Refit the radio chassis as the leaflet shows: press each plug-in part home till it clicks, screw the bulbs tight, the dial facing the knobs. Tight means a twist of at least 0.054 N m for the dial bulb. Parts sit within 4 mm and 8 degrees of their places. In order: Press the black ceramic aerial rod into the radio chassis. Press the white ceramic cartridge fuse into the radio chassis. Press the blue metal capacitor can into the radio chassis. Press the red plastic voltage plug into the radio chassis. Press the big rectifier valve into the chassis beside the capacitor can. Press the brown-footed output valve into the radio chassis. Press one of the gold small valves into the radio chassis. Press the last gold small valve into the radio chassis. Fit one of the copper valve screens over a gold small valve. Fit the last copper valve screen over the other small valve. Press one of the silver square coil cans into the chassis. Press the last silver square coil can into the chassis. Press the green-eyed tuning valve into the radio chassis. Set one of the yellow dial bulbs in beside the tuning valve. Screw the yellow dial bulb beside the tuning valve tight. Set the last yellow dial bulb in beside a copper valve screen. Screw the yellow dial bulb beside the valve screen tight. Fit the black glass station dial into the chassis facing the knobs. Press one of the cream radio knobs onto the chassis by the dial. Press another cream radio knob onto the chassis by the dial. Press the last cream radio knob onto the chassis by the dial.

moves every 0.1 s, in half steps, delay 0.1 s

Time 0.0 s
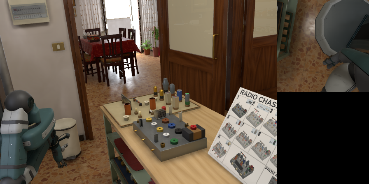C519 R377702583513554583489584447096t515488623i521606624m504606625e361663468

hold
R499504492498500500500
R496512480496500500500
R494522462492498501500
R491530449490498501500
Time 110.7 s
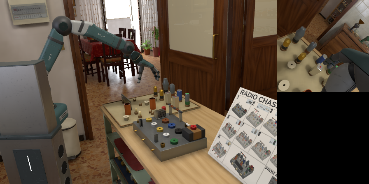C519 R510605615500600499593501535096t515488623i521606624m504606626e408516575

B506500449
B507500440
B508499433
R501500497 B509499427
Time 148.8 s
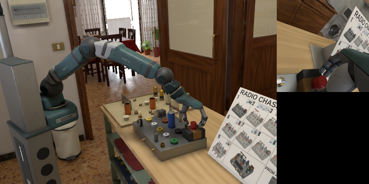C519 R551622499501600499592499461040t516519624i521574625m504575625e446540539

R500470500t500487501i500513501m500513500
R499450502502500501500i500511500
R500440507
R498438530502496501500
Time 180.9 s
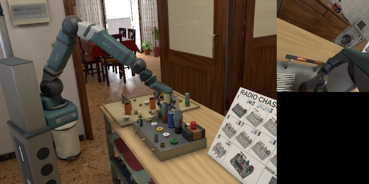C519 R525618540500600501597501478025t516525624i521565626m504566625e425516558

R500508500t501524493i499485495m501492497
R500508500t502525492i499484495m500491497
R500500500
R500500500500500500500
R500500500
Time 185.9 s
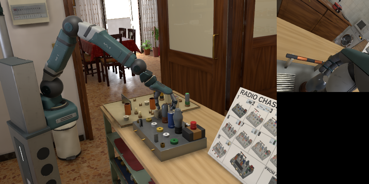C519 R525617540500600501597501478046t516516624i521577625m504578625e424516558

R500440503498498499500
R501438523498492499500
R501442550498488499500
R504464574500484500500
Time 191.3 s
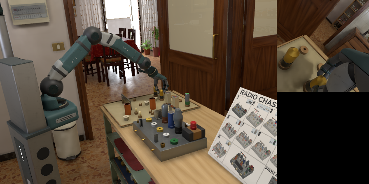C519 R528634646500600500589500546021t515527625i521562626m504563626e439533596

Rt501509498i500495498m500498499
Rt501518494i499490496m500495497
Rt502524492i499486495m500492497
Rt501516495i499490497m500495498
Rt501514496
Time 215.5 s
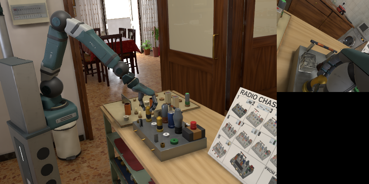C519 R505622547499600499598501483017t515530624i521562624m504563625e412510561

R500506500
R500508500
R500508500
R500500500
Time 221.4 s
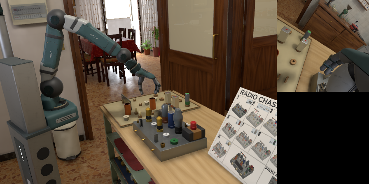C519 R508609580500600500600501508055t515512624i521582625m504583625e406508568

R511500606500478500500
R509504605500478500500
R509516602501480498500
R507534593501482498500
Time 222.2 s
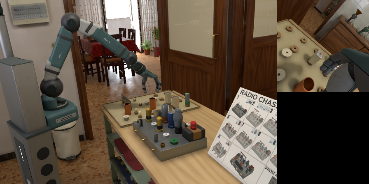C519 R512622611499600500595501530055t515512624i521582625m504583625e420514578

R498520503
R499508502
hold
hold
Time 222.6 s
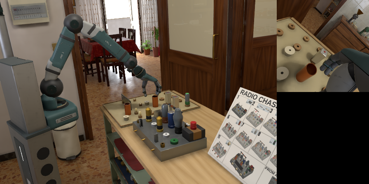C519 R511625611500600500595500530055t515512624i521582625m504583625e421515579

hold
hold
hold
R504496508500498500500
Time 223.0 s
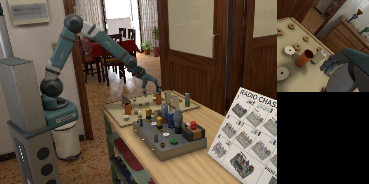C519 R511625611500600500595500530055t515512624i521582625m504583625e421515579

R511492520
R518492530500496500500
R521492539500494500500
R526494550500494500500
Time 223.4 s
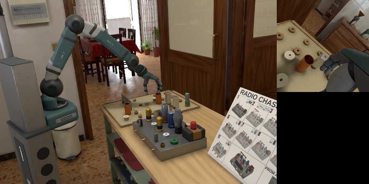C519 R515623617500600500594500533055t515512624i521582625m504583625e423516581

R530498555500492500500
R529504552500492500500
R523508543
R516508533501496498500
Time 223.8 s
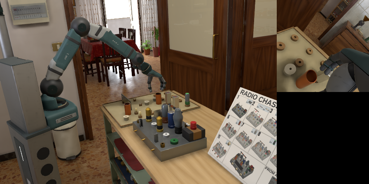C519 R521624627499600500593501538055t515512624i521582625m504583625e429521585

R510508524
R505506513500498500500
hold
hold
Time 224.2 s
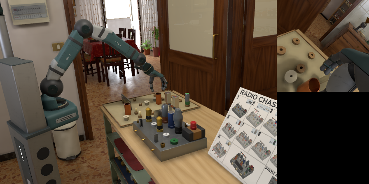C519 R522625631499600500592501539055t515512624i521582625m504583625e431522587

hold
R498508499
R497516498
R497520498
R498520499
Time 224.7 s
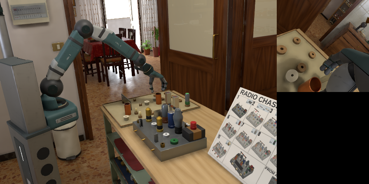C519 R522627630499600500592501539055t515512624i521582625m504583625e431523587

R498520499
R500518497
R501518498
R500518500
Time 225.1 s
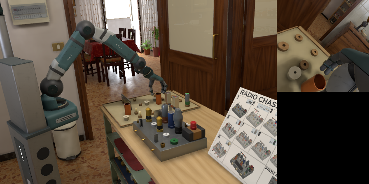C519 R522631630500600500592500539055t515512624i521582625m504583625e433525588

hold
R500502500
hold
hold
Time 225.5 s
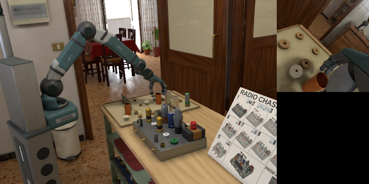C519 R522633630499600500592501539055t515512624i521582625m504583625e434525588

Rt500506500i500495500m500495500
R500500500
Rt500506500i500495500m500495500
Rt500504500i500496500m500495500
Rt500503500i500496500m500495500
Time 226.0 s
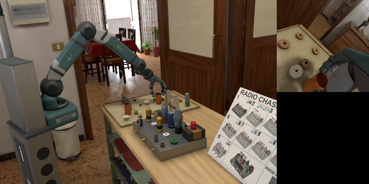C519 R522633630500600500592501539043t515518624i521576625m504576625e434525588

Rt500503500i500496500m500495500
Rt500503500i500496500m500495500
Rt500504500i500496500m500495500
Rt500504500m500495500
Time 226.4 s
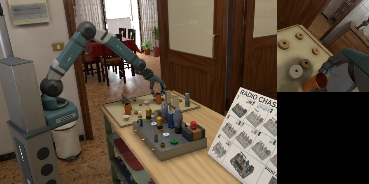C519 R522633630500600500592501539034t515522624i521571625m504570625e434525588

Rt500498500i500497500m500495500
Ri500497501m499500500
Ri500497501m500501500
Ri500496500
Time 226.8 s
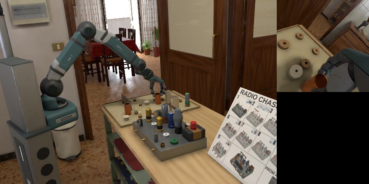C519 R522633630500600500592501539033t515520624i521568626m504569626e434525588

Ri500493500
hold
hold
Rt501508499i500496498m500497499
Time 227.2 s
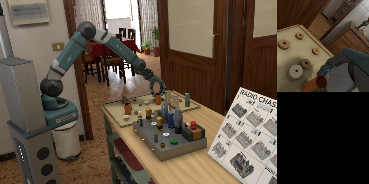C519 R522633630500600500592501539032t515519624i521563626m504569626e434525588

Rt501514498i500494497m500495498
hold
Rt501513498i499492498m500496499
Rt501515497i499490497m500495499
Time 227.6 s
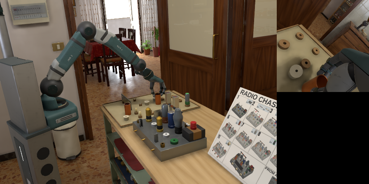C519 R522633630500600500592501539028t515522624i522563625m504567625e434525588

Rt501516496i499488496
R500498500
R500486500m500495498
R500472500i499489497
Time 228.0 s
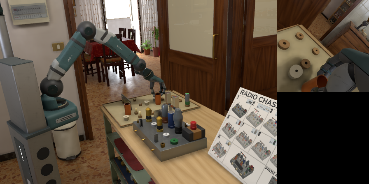C519 R522632630500600500592500539027t515522624i521563625m504567625e433525588

R498456499
R500440500
R500424500
R498412499
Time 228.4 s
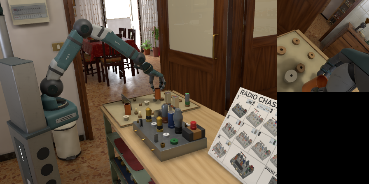C519 R522620630500600500592500539027t515522624i521563625m504567625e428520586

R498410496
R500414490500502500500
R501422471500506500500
R499432450500510500500
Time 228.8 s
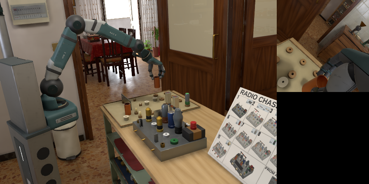C519 R521601627500600500593500537027t515522624i521563625m504567625e421515582

R495454428500512500500
R492478414500514500500
R494494408499516502500t501517496i499488496
R498498406499518502500t501520495i499487495m501494498
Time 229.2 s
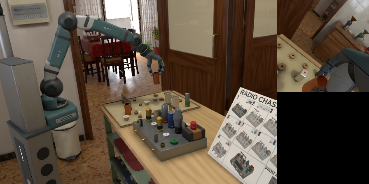C519 R520595610500600500596500527027t515522624i521563625m504567625e414511576

R501500405500518500500t502522495i499485495m501493498
R501500402500518500500t502523494
R499500404500518500500i500485495
R500500407499518502500m500492497
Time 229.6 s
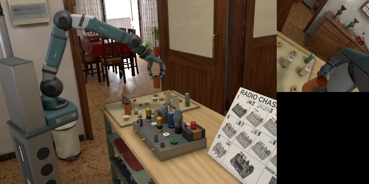C519 R520595591500600501599500514027t514523624i521563625m504567625e411510571

R498500406499518502500
R495498403498518499500
R492498401498520499500t502520494i499487495m500493497
R494498401500520500500t503523493i499485494m500492497
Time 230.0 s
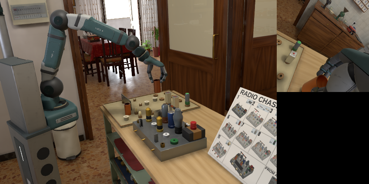C519 R519595571500600501600500500027t514523624i522562625m504567625e408509567

R497498400499520502500
R497500400499520502500i498486495
R494500401498520499500t502523494i498486495
R495498403498518499500
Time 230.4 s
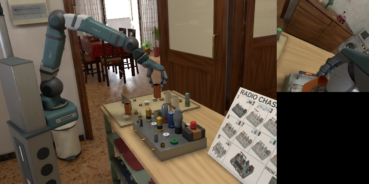C519 R518595551500600501599500485024t515524624i521560624m503567625e408509563

R494500405500518500500
R494502405500518500500
R494502405500518500500
R494502408500518500500
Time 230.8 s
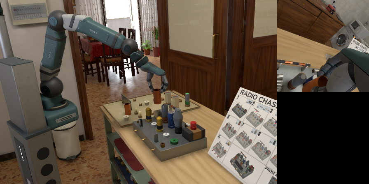C519 R517595531500600501596500471024t515524624i521560624m503567625e410510559

R497514422500514500500
R498528440498510499500
R498530464
R497528483500502500500
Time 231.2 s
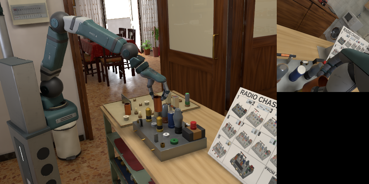C519 R517599519500600500593500463024t515524624i521560624m503567625e413511555

R499518494
hold
R498500499
hold
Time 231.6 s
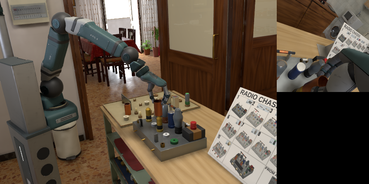C519 R517602518500600500593500463024t515524624i521560624m503567625e414512554

Rt501521494i499489496m501491496
hold
R500502503500498500500t501519495i499490497m501491497
R501502506497496500500t501517495i500491497m501492497
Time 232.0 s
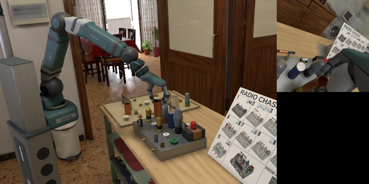C519 R517602518500600500593500463025t515524624i521561625m504567625e414512554

R501504506496494502500t501516496i500492498
R504506505
R505508503499496502500t501515497
R500508503
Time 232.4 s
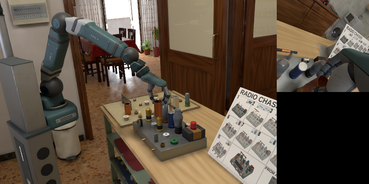C519 R517603519499600498594501467025t515524624i522561625m504567625e415512554

R499508502t501515497i499493498m501493498
R499508502
R500510500
R500508500
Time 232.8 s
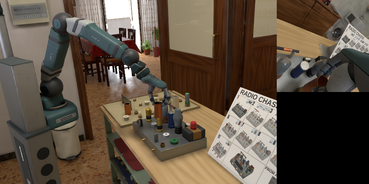C519 R517605519499600498594501467025t514524624i522561625m504568625e416512554

R500508500
R500508500
R500510500
R500508500
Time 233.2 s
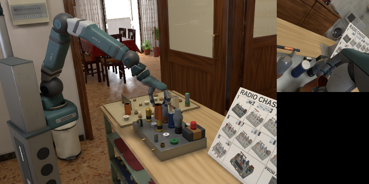C519 R517607519499600498594501467025t514524624i522561625m504568625e417513554

R500508500t501514496m500492497
R500508500
R500510500
R500510500t501514497i499493498
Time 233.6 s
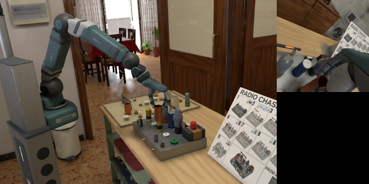C519 R517609519499600498594501467025t515524624i521561625m504567625e417513554

R500510500
R500510500
R500510500
R500508500
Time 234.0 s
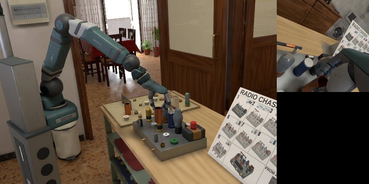C519 R517611519499600498594501467025t514524624i521561625m504567625e418514553

R500508500
R498510499
R498510499
R500510500
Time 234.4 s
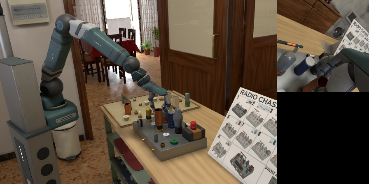C519 R517613519499600498594501467025t514524624i521561625m504567625e419514553

R500508500
R500508500
R500508500
R500510500
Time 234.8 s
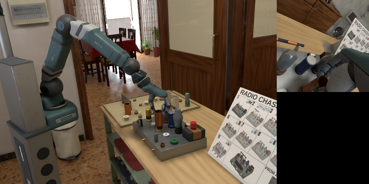C519 R517615519499600498594501467025t514524624i521560625m504567625e420515553

R500500500
hold
hold
hold
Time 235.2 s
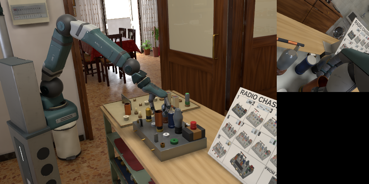C519 R517615519499600498594501467025t514524624i521560625m504567625e420515553

hold
hold
hold
R502500501
R502502501
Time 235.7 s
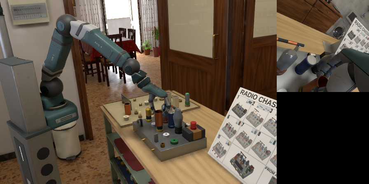C519 R517615519499600498594501467025t514524624i521560625m504567625e420515553

R500504503500500497500
R500504503
R502504501
R500506500
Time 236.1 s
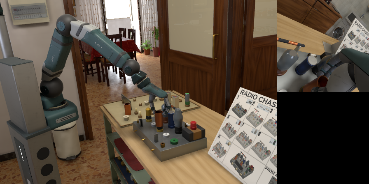C519 R518616520500600498594499467025t514524624i521560625m504567625e420515553

R500506500
R500506500
R500506500
R500508500
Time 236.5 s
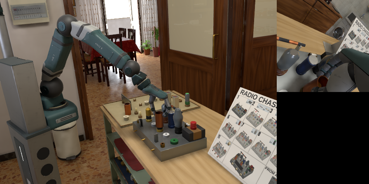C519 R518617520500600498594499467025t514524624i521560625m504567625e421515552

R500508500
R500506500
R500506500
R500506500
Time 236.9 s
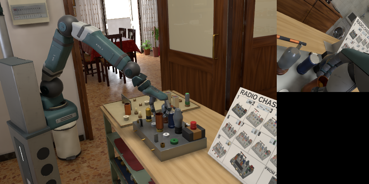C519 R518619520500600498594500467025t514524624i521560625m504567625e422516552

R500506500
R500506500
R497506500
R497506500
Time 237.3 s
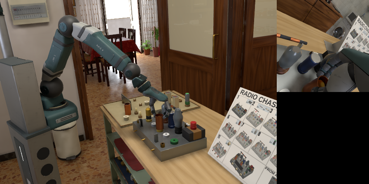C519 R518620520500600498594500467025t514524624i521560625m504567625e422516552

R500506500
R500508500
R500506500
R498506499
